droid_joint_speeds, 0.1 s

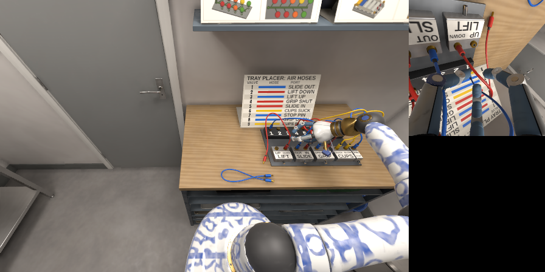R joints 91 78 86 84 -39 69 -82, 508 -273 150, 40 53 -75, 26 72 65, 27, tips 0 -21 146, 19 11 146, -18 11 147. Torso joints 596. Base. Head 0 50. Camera 17 151 736, 64 0 -77, 0 -100 0

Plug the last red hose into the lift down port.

[0.09, -0.29, -0.06, 0.27, -0.14, -0.04, 0.47, 0.80, 0.000, -0.009, 0.000, 0.000, 0.000, 0.000, -0.009, 0.000, -0.001, 0.002, 0.000, 0.000, 0.00, 0.00, 0.00]
